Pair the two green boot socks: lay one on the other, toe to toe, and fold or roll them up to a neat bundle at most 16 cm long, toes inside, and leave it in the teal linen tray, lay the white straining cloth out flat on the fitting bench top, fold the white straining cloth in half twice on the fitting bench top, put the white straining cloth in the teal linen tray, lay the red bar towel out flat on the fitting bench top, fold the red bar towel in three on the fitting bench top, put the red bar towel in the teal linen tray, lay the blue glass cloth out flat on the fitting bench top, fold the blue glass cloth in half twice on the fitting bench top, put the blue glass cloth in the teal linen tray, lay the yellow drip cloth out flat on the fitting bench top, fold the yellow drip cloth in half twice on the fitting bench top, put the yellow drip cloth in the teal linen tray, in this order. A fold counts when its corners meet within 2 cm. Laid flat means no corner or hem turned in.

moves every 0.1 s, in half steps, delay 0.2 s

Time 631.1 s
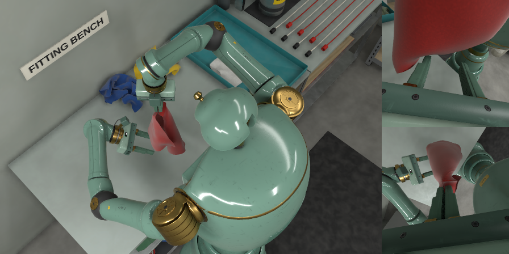C561 R480771414501600499600499498002e531740458 L474835415590544494493503400050e445807342

L572494486508510501500
L566496488
L559496485508508501500
L549496485
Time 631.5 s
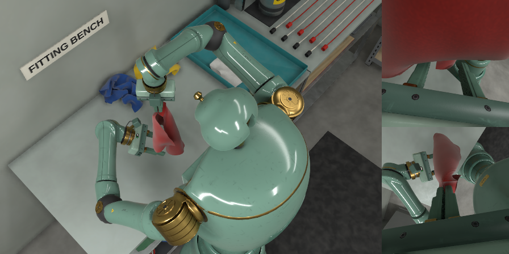C561 R480771414501600499600499498002e531740458 L484837415590544494492503400050e449812341

L540494487
L532488489
L526486491
hold
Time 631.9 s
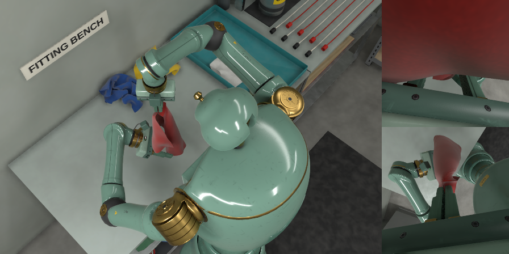C561 R480771414501600499600499498002e531740458 L490840414590544494492503400050e451816340

hold
hold
hold
L520484493
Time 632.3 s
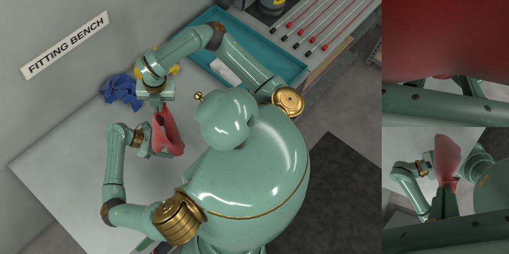C561 R480771414501600499600499498002e531740458 L491840414590544494492503400050e452816339

hold
L520484493
L521484492
hold
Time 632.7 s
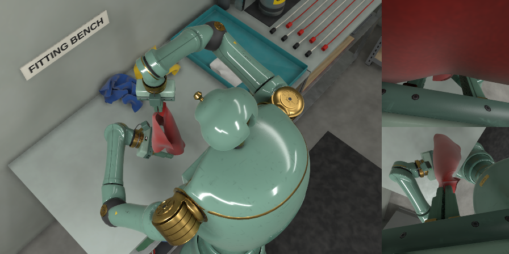C561 R480771414501600499600499498002e531740458 L490840414590544494492503400050e452816339

hold
hold
hold
hold
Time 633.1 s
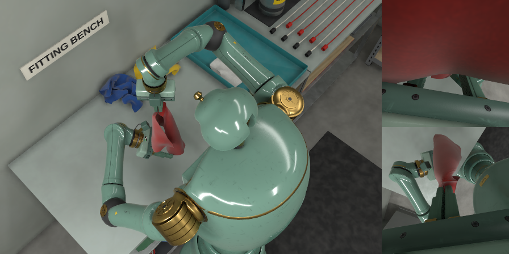C561 R480771414501600499600499498002e531740458 L490840414590544494492503400050e452816339

hold
hold
hold
hold
hold
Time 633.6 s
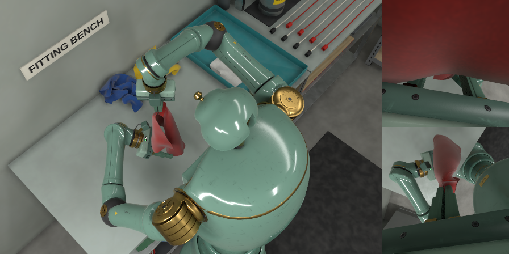C561 R480771414501600499600499498002e531740458 L490840414590544494492503400050e452816339

hold
hold
L527486492507508502503
L533488490507510502497
L536490491507512500497
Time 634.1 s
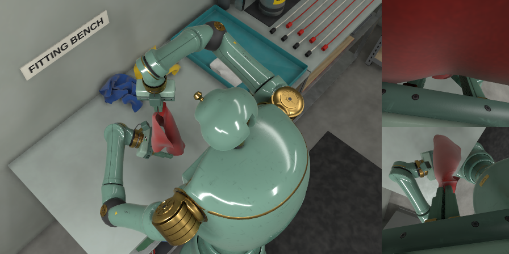C561 R480771414501600499600499498002e531740458 L490840414590544494492503400050e452816339

L536490491507512500500
L536488491507512502497
L533488490507512502500
L528486491508510501497
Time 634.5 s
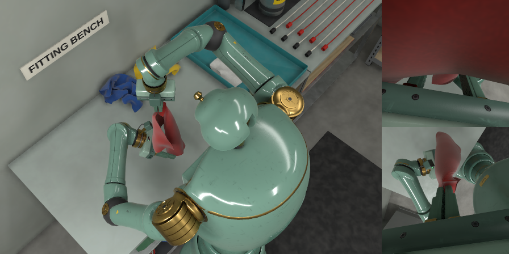C561 R480771414501600499600499498002e531740458 L493842413590544491489502401049e453816340

hold
hold
hold
hold
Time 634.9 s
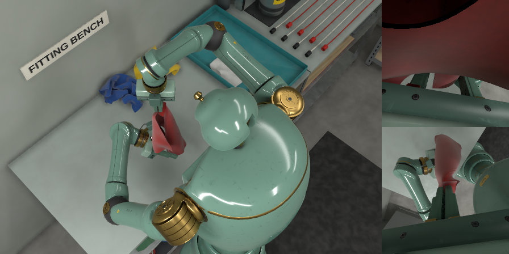C561 R480771414501600499600499498002e531740458 L494842413589544490488503401044e453817341

hold
L520486493506508501505
L518484491506508501497
L516482491508508501497
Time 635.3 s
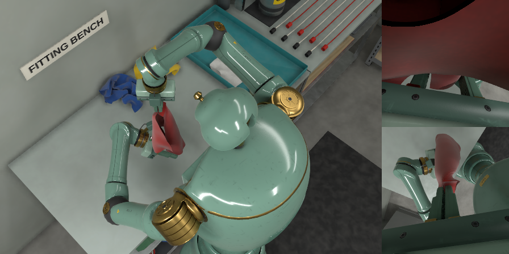C561 R480771414501600499600499498002e531740458 L494842413589544490488502401046e453817341

L513482490508508501497
L513482490507508500497
L514482489507508500497
L514482489
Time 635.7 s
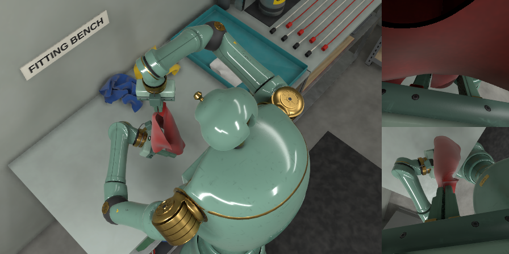C561 R480771414501600499600499498002e531740458 L493841413589544490487502401039e453816341

L514480489508508501497
L516480491
L516480491508508501497
L516480491
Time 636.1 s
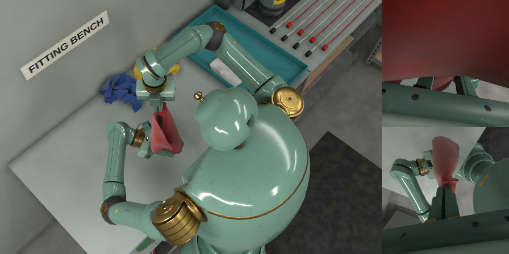C561 R480771414501600499600499498002e531740458 L491841413590543490488502401033e452815341

L516478491508508501497
L516478491
L516480491508508501497
L516482491
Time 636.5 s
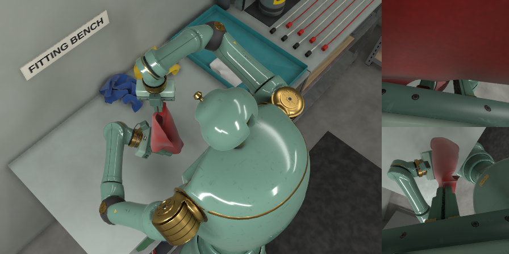C561 R480771414501600499600499498002e531740458 L489840413590543490488502401027e451814341

L516480491508510501497
L517478490
L520478490508510501497
hold
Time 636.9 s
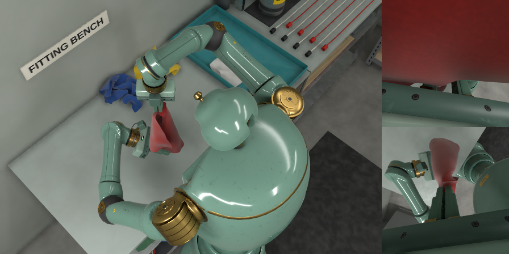C561 R480771414501600499600499498002e531740458 L487840413590543490488502401021e450813341

L528480491510510503497
hold
L527482490510508500497
hold
